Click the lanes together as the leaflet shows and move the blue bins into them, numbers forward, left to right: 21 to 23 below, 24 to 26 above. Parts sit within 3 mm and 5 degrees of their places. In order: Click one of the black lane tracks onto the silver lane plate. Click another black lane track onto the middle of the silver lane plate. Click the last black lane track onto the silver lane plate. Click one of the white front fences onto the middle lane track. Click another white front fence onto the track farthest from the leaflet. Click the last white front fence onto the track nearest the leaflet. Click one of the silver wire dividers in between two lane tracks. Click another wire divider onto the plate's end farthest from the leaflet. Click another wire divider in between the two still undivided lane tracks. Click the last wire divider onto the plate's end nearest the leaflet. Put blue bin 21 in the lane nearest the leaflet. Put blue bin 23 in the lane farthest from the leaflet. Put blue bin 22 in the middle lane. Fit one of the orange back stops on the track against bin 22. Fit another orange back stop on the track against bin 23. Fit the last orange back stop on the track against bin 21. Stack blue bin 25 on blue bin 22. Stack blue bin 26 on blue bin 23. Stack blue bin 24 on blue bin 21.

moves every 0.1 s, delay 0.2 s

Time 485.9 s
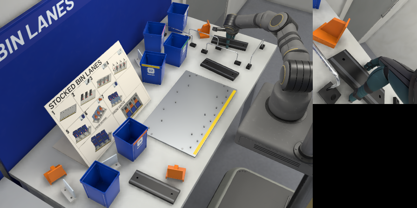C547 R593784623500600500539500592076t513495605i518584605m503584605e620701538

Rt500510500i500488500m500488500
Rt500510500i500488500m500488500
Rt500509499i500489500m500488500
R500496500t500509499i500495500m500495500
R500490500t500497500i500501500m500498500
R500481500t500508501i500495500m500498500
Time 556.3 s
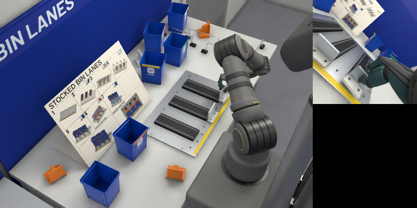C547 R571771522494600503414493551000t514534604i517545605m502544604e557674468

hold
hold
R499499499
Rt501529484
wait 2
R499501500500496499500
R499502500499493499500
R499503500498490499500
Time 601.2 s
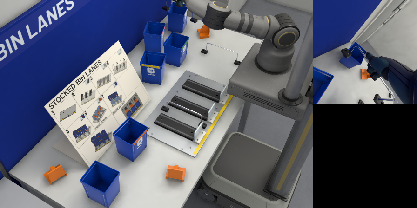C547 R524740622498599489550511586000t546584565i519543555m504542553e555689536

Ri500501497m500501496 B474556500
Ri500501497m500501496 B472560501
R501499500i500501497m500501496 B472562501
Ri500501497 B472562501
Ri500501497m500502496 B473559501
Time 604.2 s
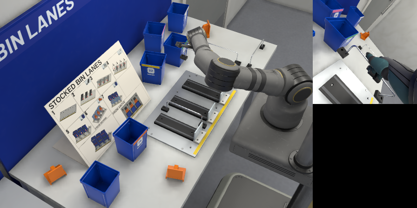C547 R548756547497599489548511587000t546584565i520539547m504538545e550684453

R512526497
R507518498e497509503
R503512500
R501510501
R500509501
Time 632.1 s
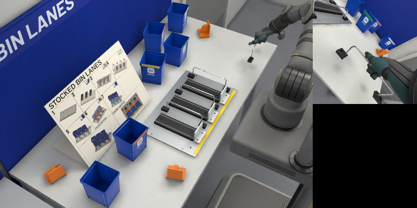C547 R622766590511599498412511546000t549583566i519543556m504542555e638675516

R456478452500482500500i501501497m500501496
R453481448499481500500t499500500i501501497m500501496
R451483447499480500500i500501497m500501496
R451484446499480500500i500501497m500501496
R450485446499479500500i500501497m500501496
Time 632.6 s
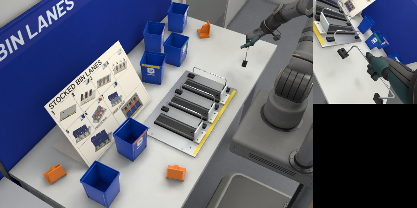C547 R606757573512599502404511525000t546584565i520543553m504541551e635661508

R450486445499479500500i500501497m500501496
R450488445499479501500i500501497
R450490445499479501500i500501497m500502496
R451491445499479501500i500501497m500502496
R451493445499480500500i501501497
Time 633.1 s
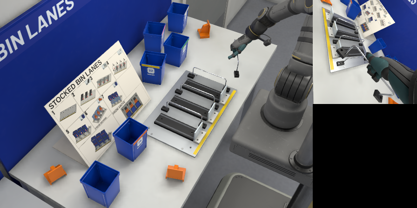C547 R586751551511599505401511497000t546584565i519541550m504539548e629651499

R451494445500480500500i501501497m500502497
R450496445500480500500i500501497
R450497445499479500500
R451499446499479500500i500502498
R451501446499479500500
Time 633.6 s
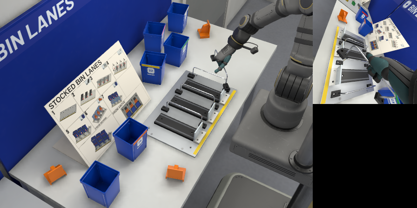C547 R566749530509599508405511470000t546584565i519540548m504538545e621646493

R451503445499479501500
R450504445500479501500
R450505445500480501500
R451507446500480501500
R451509446499480500500
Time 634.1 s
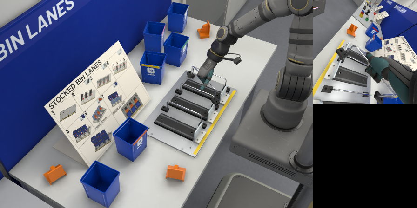C547 R546750508507599509418511444000t546584565i519539547m504538545e613645494

R452511446499480500500
R453515448500480500500
R455519450500481501500
R459525455500483501500
R465530461500486501500
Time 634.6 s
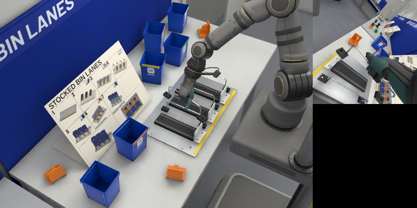C547 R527754487504599511437511423000t546584565i519539547m504538545e598650499

R474533471500489501500
R482532479500492501500
R490526488
R495518494
R498512498500499500500
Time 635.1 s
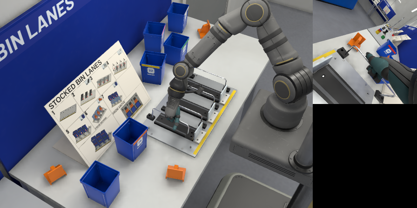C547 R514766474502599511451511413000t546584565i519539547m504538545e580661502

R500509500
R500509500
R500508500
R500508500
R500507501
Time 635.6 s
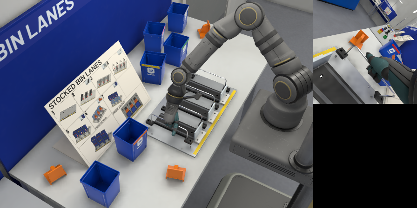C547 R513771473502599511452511413000t546584565i519539547m504538545e576666503

R500506501
R500505501
R500504500
R500504500
hold
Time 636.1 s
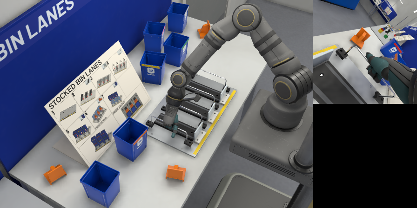C547 R513774473502599511452511413000t546584565i519539547m504538545e575668504

hold
hold
hold
hold
hold
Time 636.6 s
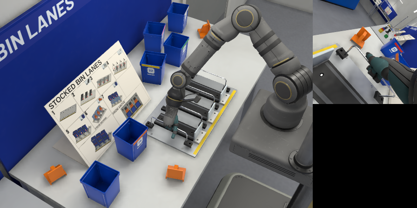C547 R513775473502599511452511413000t546584565i519539547m504538545e574668504

R501500501
hold
hold
R501499500
hold
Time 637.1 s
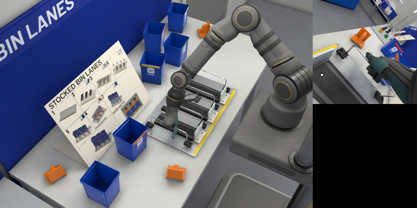C547 R513775473502599511452511413000t546584565i519539547m504538545e574668504

hold
hold
R501501500
R501503500500499500500
R501505500500498500500
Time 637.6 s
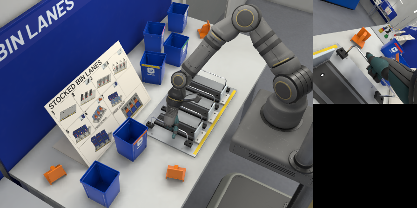C547 R514775473502599511452511413000t546584565i519539547m504538545e574668504

R501505500
R501505500
R501506500
R501507500
R500507500
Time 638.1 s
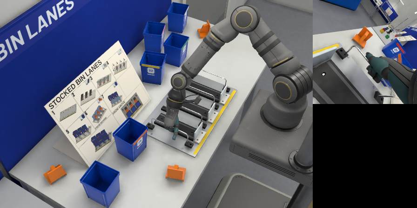C547 R514777472502599511454511412000t546584565i519539547m504538545e574669505

R499508500
R499508499
R499506499
R500504499
Rt502499501
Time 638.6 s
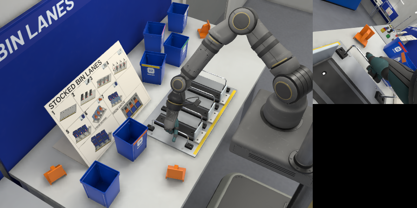C547 R514780472502599511454511412000t546584565i519539547m504538545e572672505

Rt505498501
Rt507497501
R501502500500499500500t507497501
hold
hold
Rt503498501
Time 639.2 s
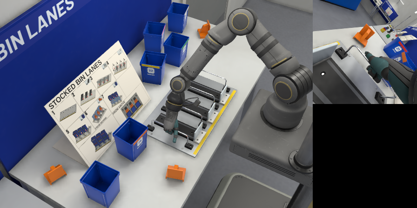C547 R513780472502599511454510412000t550582566i519539547m504538545e572672505

R501500501i500500499m501500500
R502498502i499500516m500499517
R502496503i499514535m500512539
R503495504i500525539m499529545
R503495505i501529527m500533533
R503495506t502499501i501519510m500524514
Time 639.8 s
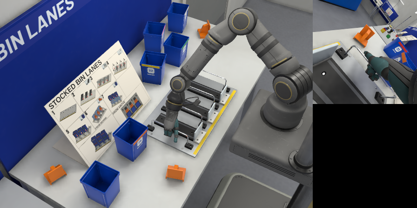C547 R514780472502599511454511412000t553581566i518540570m504538569e572672505

R503495505i501511503m500513504
R502495505
R501495503t501499501i500503501
R501495501t499500500
R500493499t500499500
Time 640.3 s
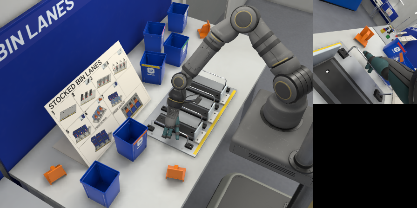C547 R515778474502599511454511412000t555580567i520567588m504570593e574671506

R500488498t499500500
R499481497
R499473497
R499465497
R500457498
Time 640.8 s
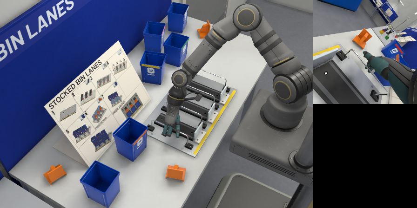C547 R515774473502599511455511412000t554580567i519568588m504570593e576668505

R499448497
R497438494499500500500
R494431488498500500500
R490428480496500500500
R486431470495500500500
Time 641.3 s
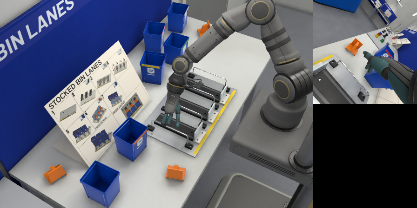C547 R514754472501599511454510412000t554580567i519568588m504570593e582657500

R482437463493500501500
R481446459493500501500
R481455462493500501500
R486467471495500501500
R491480483
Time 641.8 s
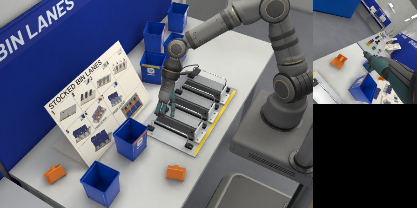C547 R508729459500600504454504411000t554580567i519568588m504570593e588649491

hold
R499497498499500500500
hold
hold
R489504493497500501500
R476508484493500503500
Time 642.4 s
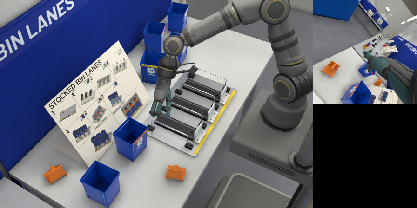C547 R505722453500600500454500411000t554580567i519568588m504570593e587648488

R461514473490500505500
R451517466487500507500
R445519462485500508500
R442520459484501508500
R440521458484501508500
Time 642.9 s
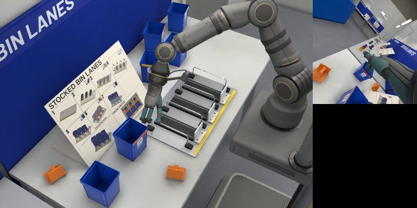C547 R495726445496600491455490411000t554580567i519568588m504570593e578655491

R440522458484501508500
R442524459485501509500
R447528463486501508500
R459533471489501507500
R472535481492501505500
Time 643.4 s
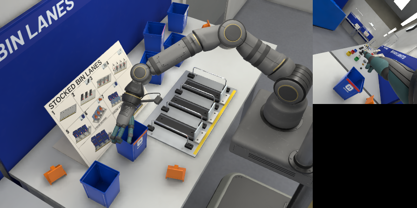C547 R471734428486595470457467416000t554580567i519568588m504570593e558677489

R485527490
hold
hold
hold
hold
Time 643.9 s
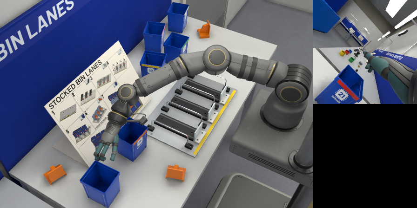C547 R459745420480590461458456420000t554580567i519568588m504570593e549694482

hold
Rt506493505i500502505m500501501
Rt510470519i499508513m500505505
R501499501t497444532i499517515m500512509
Rt467425533i499519510m499516510
Rt455434520i499511504m499511507
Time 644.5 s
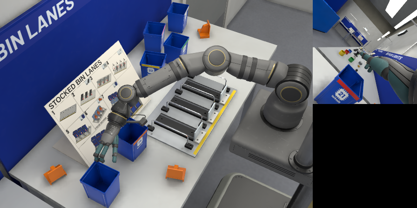C547 R459745420480590461458456420000t561566578i519573597m504573596e549695482

Rt461458507
Rt480478498i499500500m500503501
Rt493490498
Rt494496498
Rt495501500i500497501m500499500
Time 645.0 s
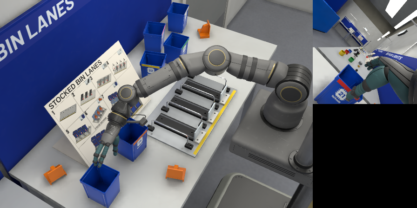C547 R459745420480590461458456420081t518492604i518588604m503588605e549695482

Rt496507501i500490501m500493500
Rt498512501i500485501m500488500
Rt499515501i500487500m500488500
Rt500512500i500489500m500488500
Rt500511500i500488500m500488500
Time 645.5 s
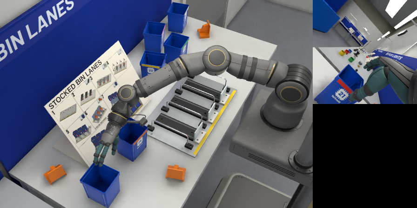C547 R459745420480590461458456420068t513498605i517577605m503581605e549695482

Rt500512500i500488500m500488500
Rt500512500i500488500m500488500
Rt500511500i500495500m500489500
Rt500503500i500496500m500495500
Rt500503500m500496500
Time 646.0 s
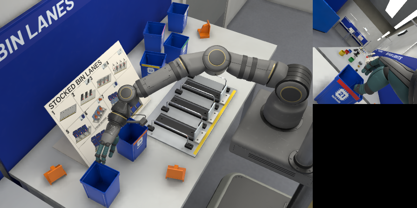C547 R459745420480590461458456420033t513516605i517560605m503563605e549695482

Rt500503499i500496499
Rt500500499i500499500m500499500
R501507501t500501500
R501519502
R501530502
R501537502t500501500
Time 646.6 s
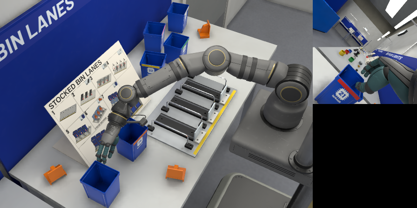C547 R459746420480590461458456420025t513520604i517557605m503558605e549695482

R501537501500499500500
R501532501
R501522500
R501512501
R500504501
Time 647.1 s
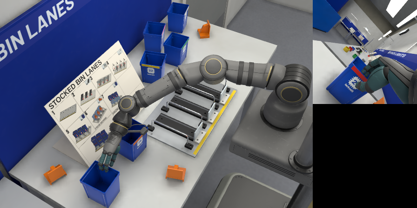C547 R459760420480590461459456420024t513521604i517558605m503558605e548703480

hold
hold
hold
Rt500504500i500496500m500496500
Rt500505500i500495500m500495500
Ri500495500m500495500
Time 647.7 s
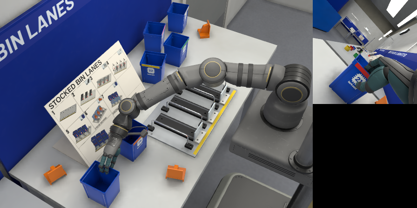C547 R459762420480590461459456420024t513521604i517558605m503558605e548706479

Rt500504500i500494500m500495500
Rt500504500i500494500m500495500
Rt500504500i500494500m500495500
Rt500504500i500494500m500495500
Rt500504500i500494500m500495500
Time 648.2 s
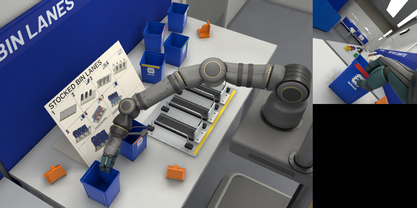C547 R459762420480590461459456420010t513527604i517550606m503550605e548706479

Rt500504500i500494500m500495500
Rt500504500m500495500
R501497501t500507497i500493497m500498498
R501490501t502519492i499487494m500495497
R501480501t504529484i498480490m501492494
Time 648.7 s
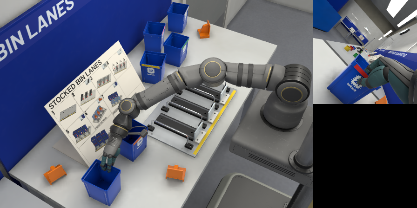C547 R459762420480590461459456420001t513530605i518544606m503544606e548706479

R501467501t504530484i498481490m501490494
R500456501i497480490
R500446501t504527485i498480489
R501439500
R501436501i498480489
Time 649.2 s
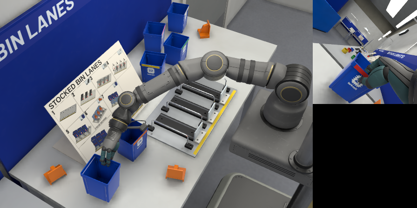C547 R459752420480590461459456420000t513534604i518542605m505544605e549700481

R501437501
R501442501
R501452500
R501468500
hold
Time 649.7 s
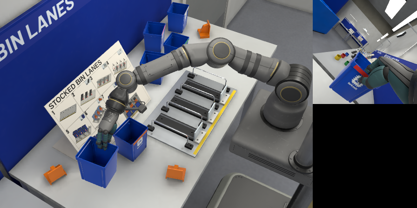C547 R459728420480590461459456420000t513534603i518542605m506544605e551686481

hold
hold
hold
B500499500
B501492500
B503480500
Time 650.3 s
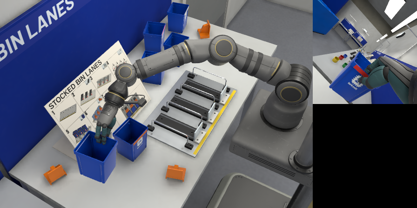C547 R459722420480590461459456420000t513534603i518542605m506544605e552683481

Rt505527485m499490494 B504466500
B506455499
B507446499
Rm497489494 B508439500
B508435500
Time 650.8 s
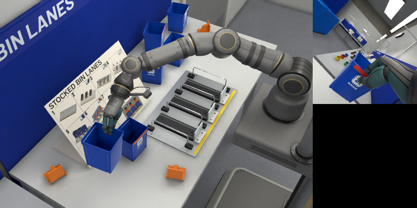C547 R464722432480590461459456420000t514534604i518542605m507543604e557683492

B509433499
Rt506528484m501491495 B508435499
Rm502493496 B508439500
B507446500
B506455500
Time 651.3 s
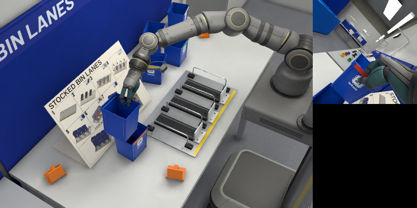C547 R477722463480590461459456420000t513534604i517542605m502542604e570683523

B504467499
B502480500
hold
hold
hold
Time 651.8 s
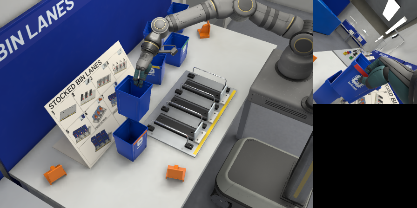C547 R486722483480590461459456420000t514534603i518542605m503543604e579683542

hold
hold
R501499501t505527485m501492495
Re499508506
Re498515510
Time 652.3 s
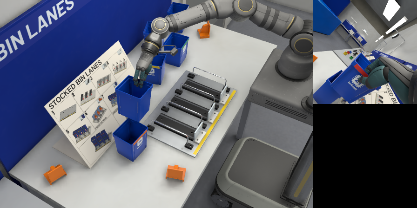C547 R486722482480590461459456420000t514534603i518542605m503543604e579683542

Re498520513
Rm499491495e497523512
Re497526511
Re498527509
Rm497490494e497528506
